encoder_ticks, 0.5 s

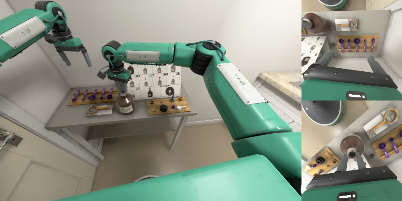R joints 101 8 -94 80 -79 89 -78, 600 65 177, 0 0 -100, 50 86 0, 28. L joints 105 33 -87 65 -83 105 -162, 720 278 293, 0 0 -100, 26 97 0, 110. Torso joints 636. Camera 137 -12 548, 68 -12 -72, -18 -98 0
3193,2134,979,2962,1145,3062,1166,28,3240,2429,1059,2789,1099,3243,203,110,636

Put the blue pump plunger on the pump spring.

3200,2239,984,3035,1144,3074,1135,28,3240,2428,1059,2789,1099,3243,203,110,636
